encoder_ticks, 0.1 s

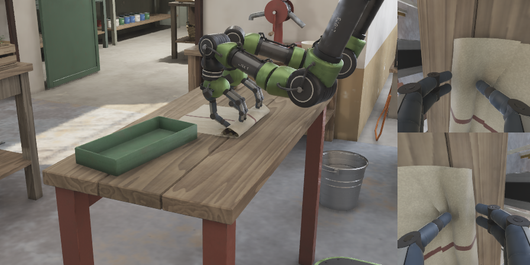R joints -18 16 92 -2 -102 -163, 471 -73 34, -56 0 -83, -83 0 56, 38, tips 0 -28 146, 12 27 147, -12 27 147. L joints -17 16 92 -2 -102 -163, 470 78 32, -56 0 -83, 83 0 -56, 38, tips 0 28 145, 12 -27 147, -12 -27 147. Torso joints 599. Base. Camera -87 1468 511, 41 -85 -33, -90 -44 -1
1842,2232,3090,2025,888,197,38,0,-28,146,12,27,147,-12,27,147,1850,2227,3094,2027,890,196,38,0,28,145,12,-27,147,-12,-27,147,599,0,0,2048

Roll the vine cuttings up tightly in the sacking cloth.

1843,2238,3081,2025,892,196,38,0,-29,146,12,27,147,-12,27,147,1851,2232,3085,2027,893,195,38,0,28,145,12,-27,147,-12,-27,147,599,0,0,2048
